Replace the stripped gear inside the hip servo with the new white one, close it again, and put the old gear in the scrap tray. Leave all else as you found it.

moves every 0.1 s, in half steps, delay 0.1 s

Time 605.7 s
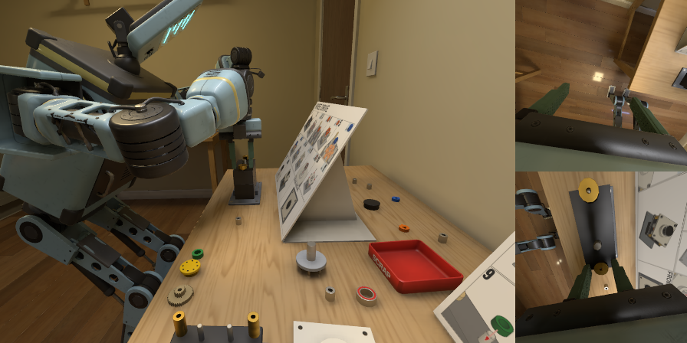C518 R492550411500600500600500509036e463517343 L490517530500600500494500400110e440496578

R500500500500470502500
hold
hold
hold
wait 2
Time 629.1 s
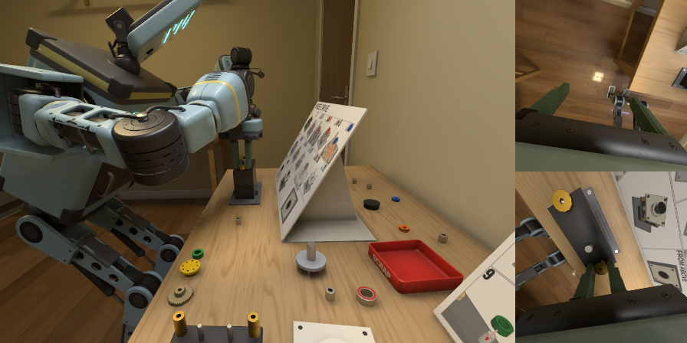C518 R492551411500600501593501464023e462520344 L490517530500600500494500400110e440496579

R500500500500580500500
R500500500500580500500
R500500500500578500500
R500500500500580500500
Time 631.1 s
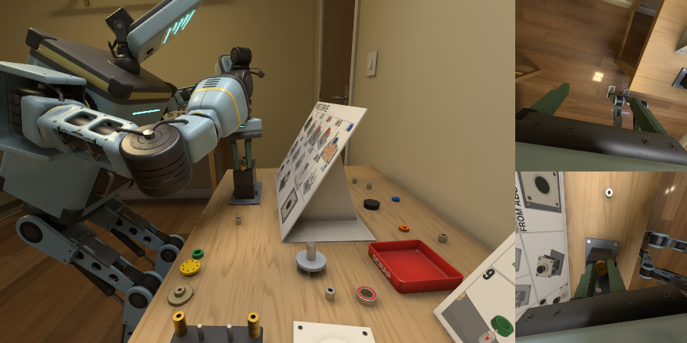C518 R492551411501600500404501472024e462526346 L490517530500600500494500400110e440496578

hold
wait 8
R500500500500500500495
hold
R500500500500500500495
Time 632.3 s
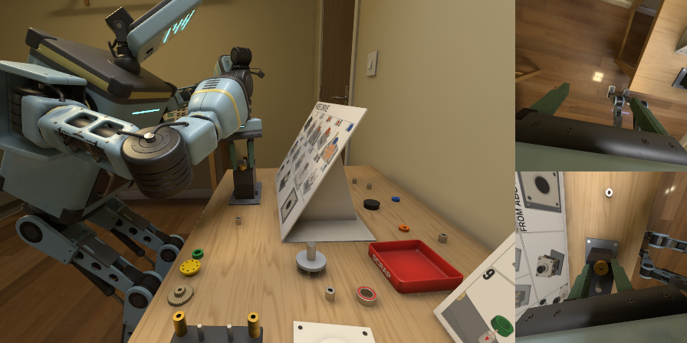C518 R492551411501600500404501472035e462527347 L490517530500600500494500400110e440496579

R500500500500500500495
hold
R500500500500500500495
hold
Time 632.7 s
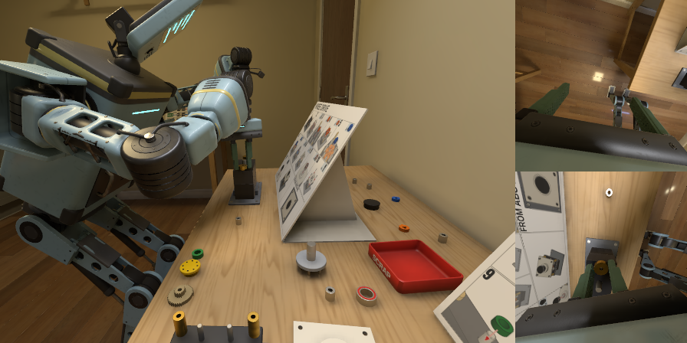C518 R492551411501600500404501472026e462527347 L490517530500600500494500400110e440496579

R500500500500500500495
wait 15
R500500500500500500514
hold
hold
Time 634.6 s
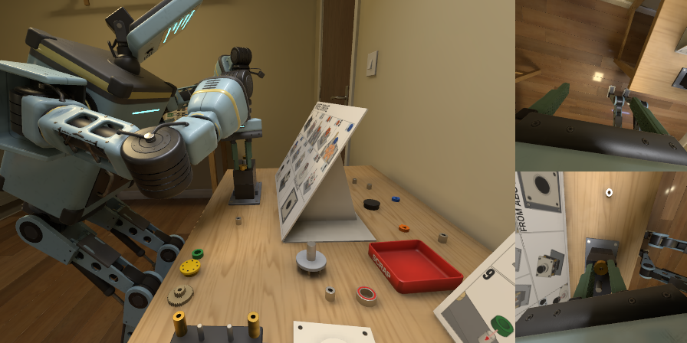C518 R492551411501600500404501472032e462527347 L490517530500600500494500400110e440496579

hold
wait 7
R500500500500492500500
R500500500500470500500
R500500500500448500500
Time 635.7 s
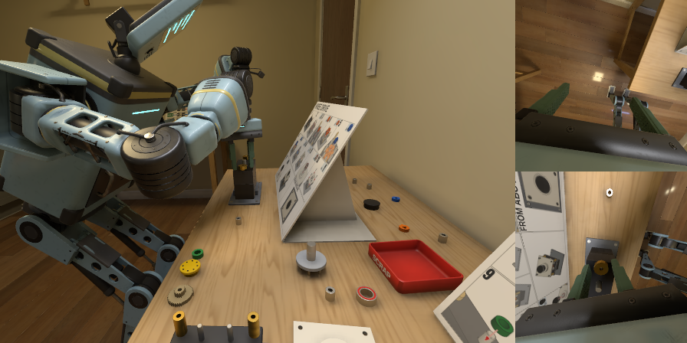C518 R492551411501600500405501470037e462527347 L490517530500600500494500400110e440496579

R500500500500440500500
R500500500500438500500
R500500500500438500500
R500500500498438500500
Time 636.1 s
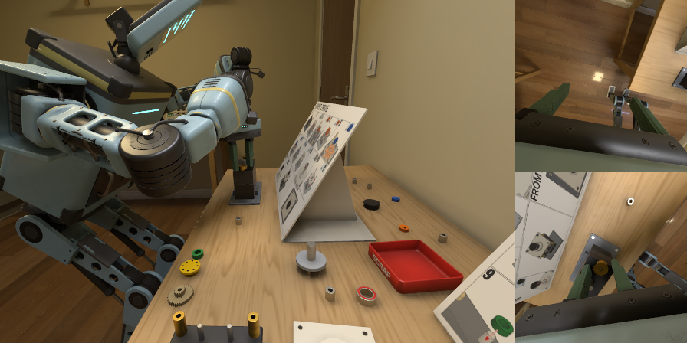C518 R492551411501600500425501433037e462526346 L490517530500600500494500400110e440496579

R500500500498438500500
R500500500500440500500
R500500500500440500500
R500500500500438500500
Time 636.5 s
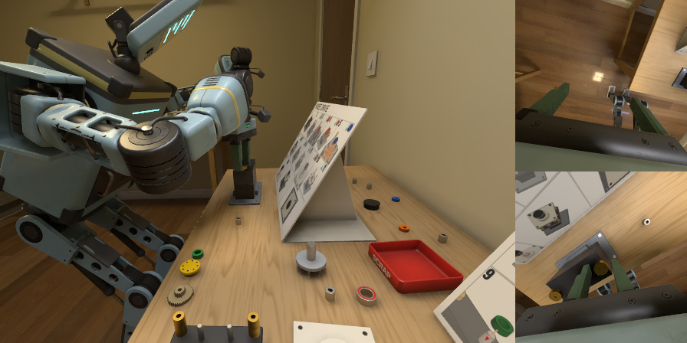C518 R492551411501600500463500407037e462524346 L490517530500600500494500400110e440496579

R500500502500438500500
R500500500500440500500
R500500500500440500500
R500500500500438500500
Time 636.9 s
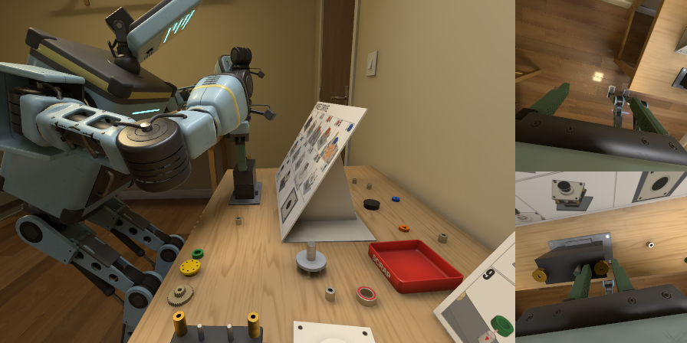C518 R492551411501600500509500400037e462523345 L490517530500600500494500400110e440496579

R500500500500438500500
R500500498500438500500
R500500498500438500500
R500500500498440500500
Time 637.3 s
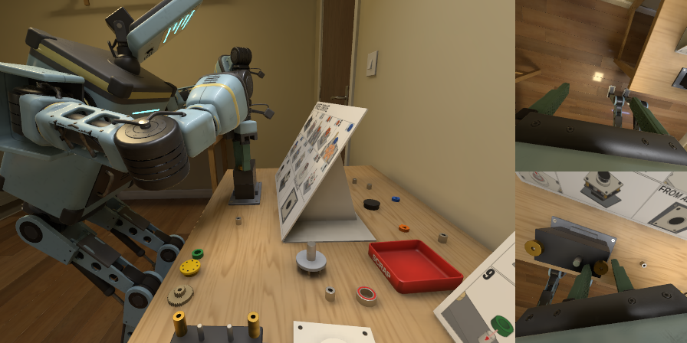C518 R492551411501600500553500415037e462522344 L490517530500600500494500400110e440496579

R500500502498440500500
R500500502500438500500
R500500500500438500500
R500500500500438500500
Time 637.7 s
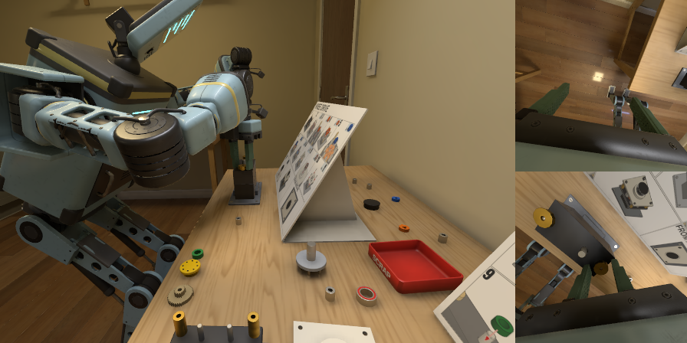C518 R492551411501600500585499448037e462521344 L490517530500600500494500400110e440496579

R500500500500438500500
R500500500500440500500
R500498500500440500500
R500498500500438500500
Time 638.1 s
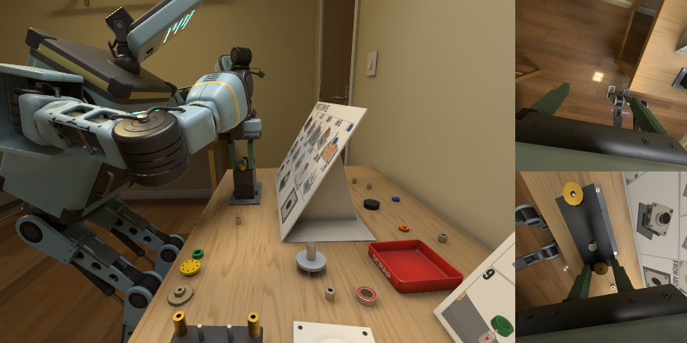C518 R492551411501600500600499491037e462520344 L490517530500600500494500400110e440496579

R500500500500446500500
R500502500500470500500
hold
hold
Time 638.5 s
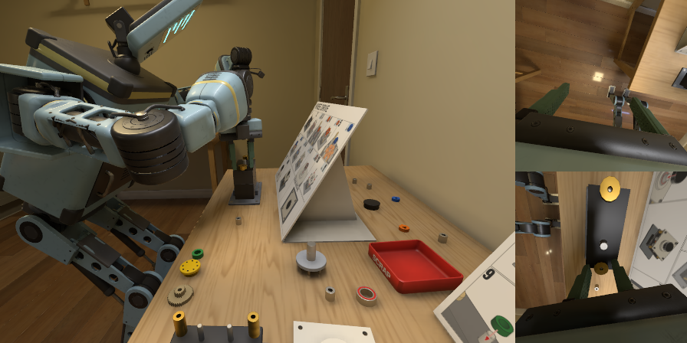C518 R492551411501600500596499528037e462520343 L490517530500600500494500400110e440496579

hold
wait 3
R500500500500500500495
hold
R500498500500500500495
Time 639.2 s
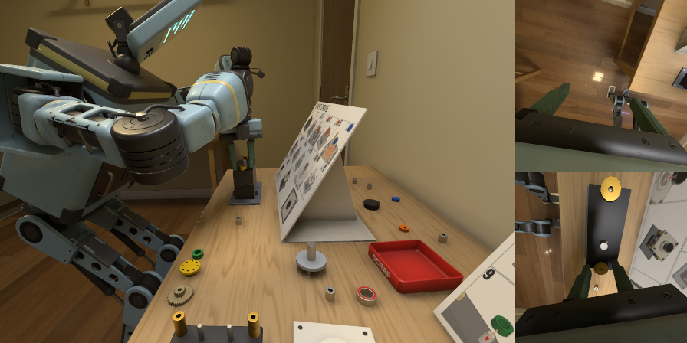C518 R492551411501600500596499528032e462520343 L490517530500600500494500400110e440496579

hold
R500500500500500500495
hold
R500500500500500500495
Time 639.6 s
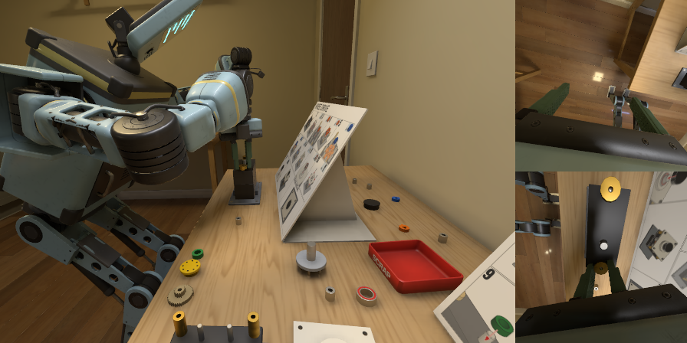C518 R492551411501600500596499528024e462520343 L490517530500600500494500400110e440496579

hold
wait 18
R500500500500504500500
R500500500500514500500
R500502500500526500500
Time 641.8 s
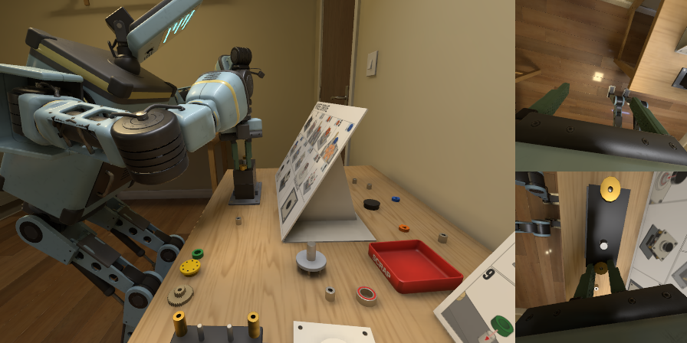C518 R492551411501600500596499527023e462520343 L490517530500600500494500400110e440496579

R500502500500530500500
R500500500500530500500
R500500500500530500500
R500500500500532500500
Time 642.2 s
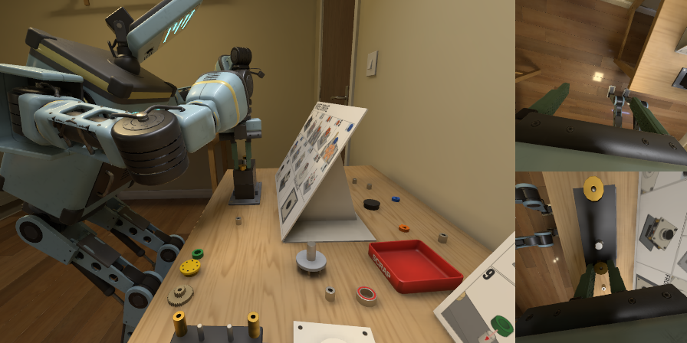C518 R492551411501600500600499506023e462520344 L490517530500600500494500400110e440496579

R500500500500532500500
R500500500500530500500
R500500500500530500500
R500500500500530500500
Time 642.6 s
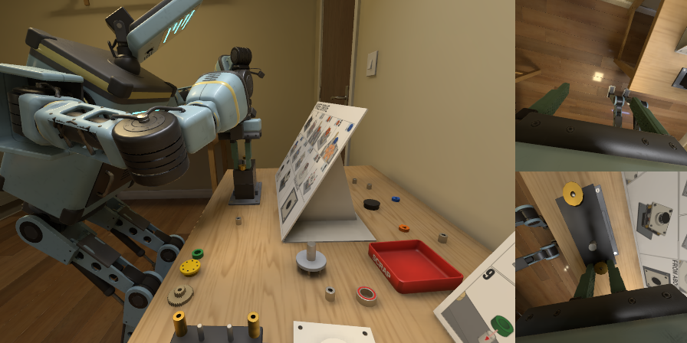C518 R492551411501600500599499483023e462520344 L490517530500600500494500400110e440496579

R500500500500530500500
R500500500500530500500
R500500500500532500500
R500500500500532500500
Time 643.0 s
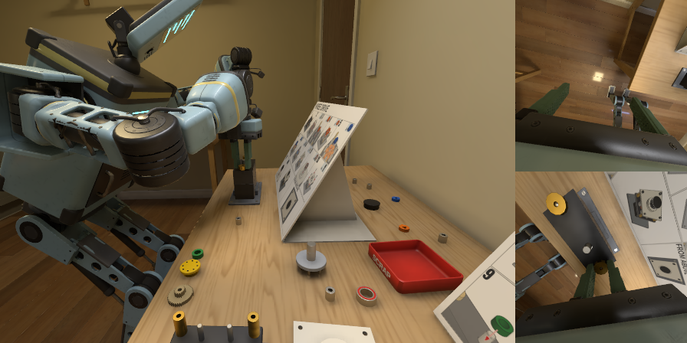C518 R492551411501600500592499461023e462521344 L490517530500600500494500400110e440496579

R500500500500530500500
R500500500502530500500
R500500500502530500500
R500500500500526500500
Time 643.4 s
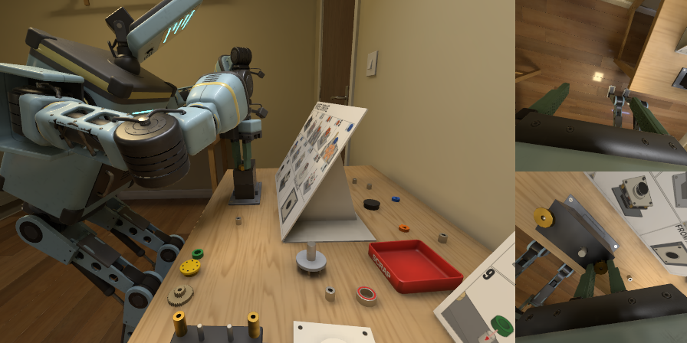C518 R492551411501600500580499440023e462522344 L490517530500600500494500400110e440496579

R500500500500516500500
hold
hold
R500500500500508500500
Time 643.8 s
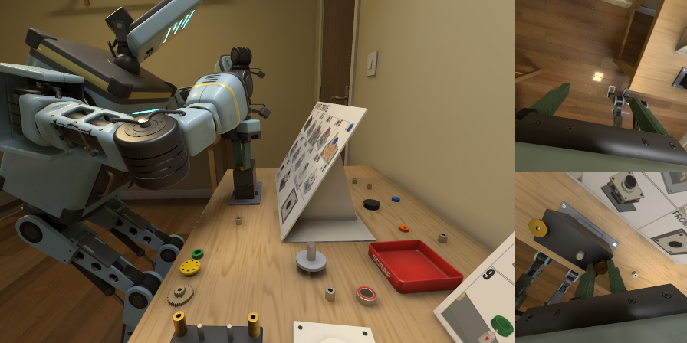C518 R492551411501600500572499430023e462522344 L490517530500600500494500400110e440496579

R500500500500536500500
R500500500500562500500
R500500500500572500500
R502500500500574500500
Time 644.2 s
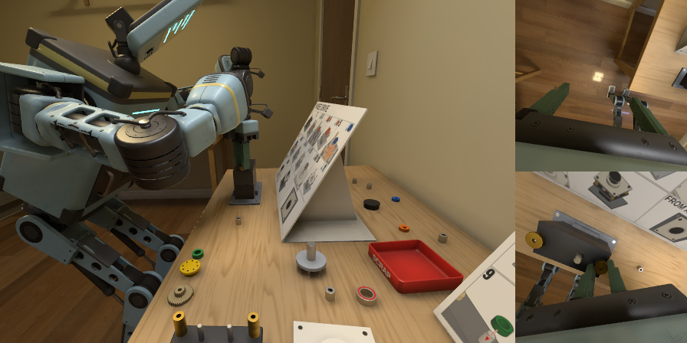C518 R492551411501600500552499415023e462522345 L490517530500600500494500400110e440496579

R502500500502574500500
R502500500502574500500
R500500500500574500500
R500500500500574500500
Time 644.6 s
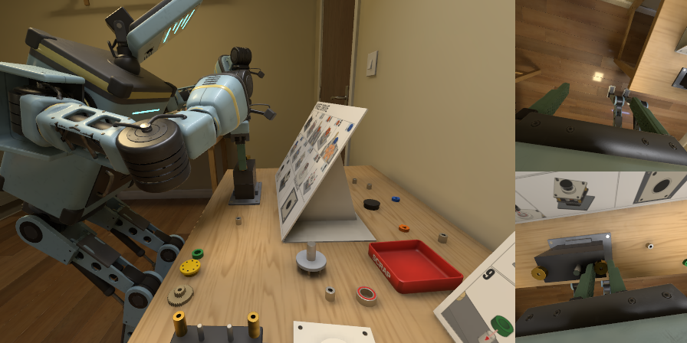C518 R492551411501600500492500400023e462524346 L489517530500600500494500400110e439496579

R500502500502574500500
R500502500502574500500
R500500500500574500500
R500500500500574500500
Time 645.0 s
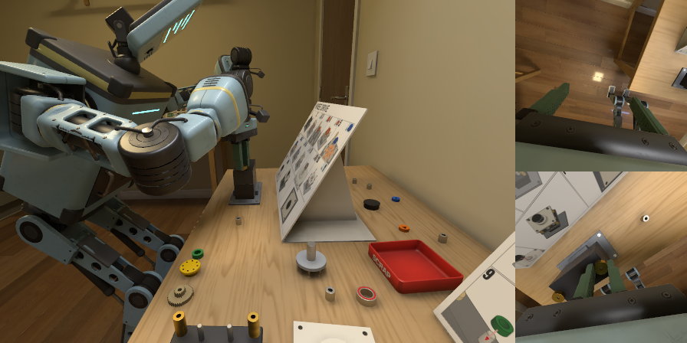C518 R492551411501600500446500416023e462526346 L489517530500600500494500400110e440496579

R500500500500574500500
R500500500500574500500
R500500500500564500500
R500500500500536500500
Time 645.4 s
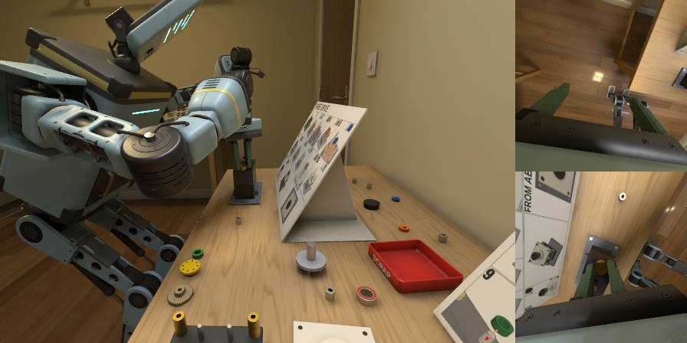C518 R492551411501600499410500457023e462527347 L490517530500600500494500400110e440496579

R500500500500512500500
hold
hold
R500500500500500500515
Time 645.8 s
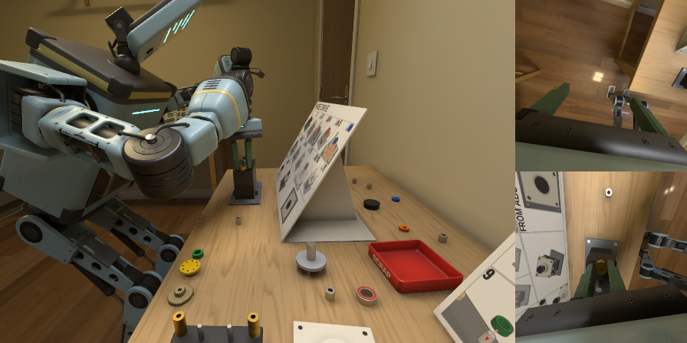C518 R492551411501600499404500472023e462528348 L490517530500600500494500400110e440496579

R500500500500500500513
hold
hold
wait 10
R500500500500492500500
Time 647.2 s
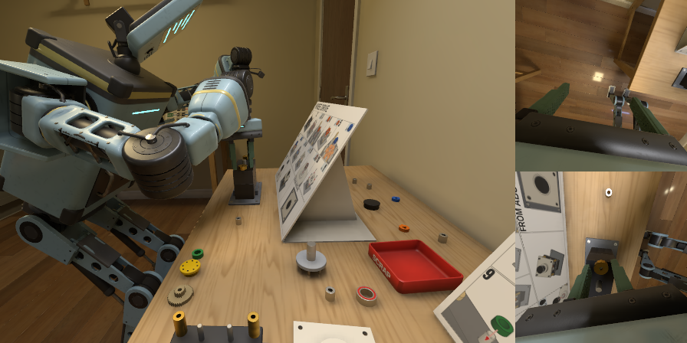C518 R492551411501600499404500472036e462528348 L490517530500600500494500400110e440496579

R500500500500470500500
R500500500500448500500
R500500500500440500500
R500500500498438500500
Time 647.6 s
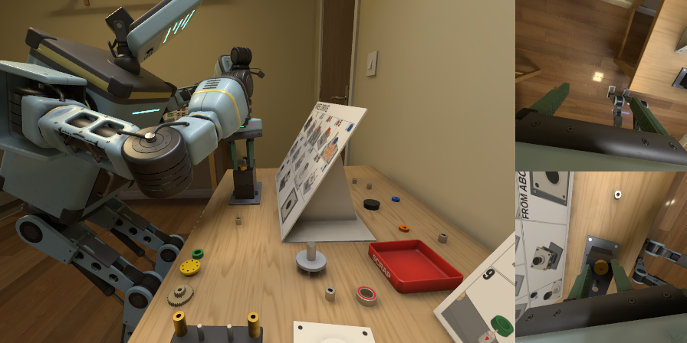C518 R492551411501600499412500453036e462527347 L490517530500600500494500400110e440496579

R500500498498438500500
R500500500500438500500
R500500500500438500500
R500500500500440500500
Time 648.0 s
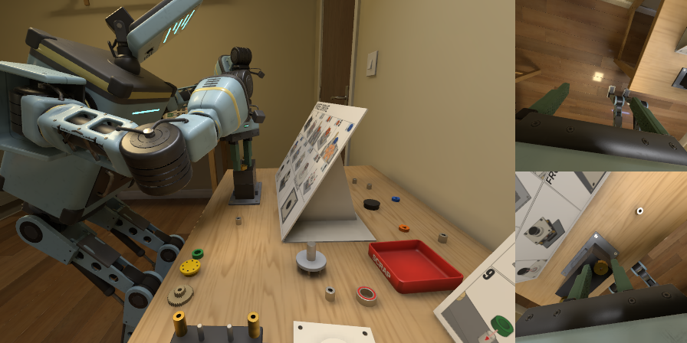C518 R492551411501600499443500418036e462525346 L490517530500600500494500400110e440496579

R502500500500440500500
R502500500500438500500
R500500500500438500500
R500500502500440500500
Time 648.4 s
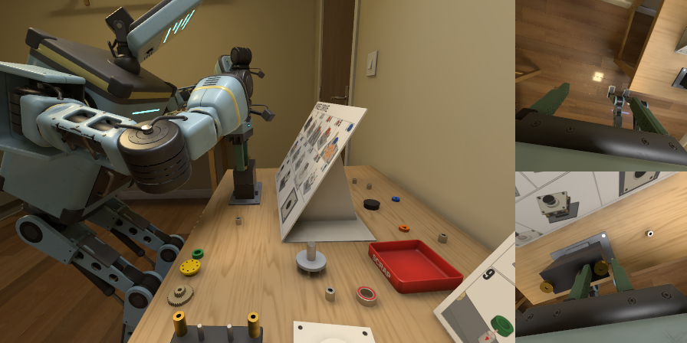C518 R493551411501600499486500401036e462524346 L490517530500600500494500400110e440496579

R500500500500440500500
R500500500498438500500
R500500500498438500500
R500500500500438500500
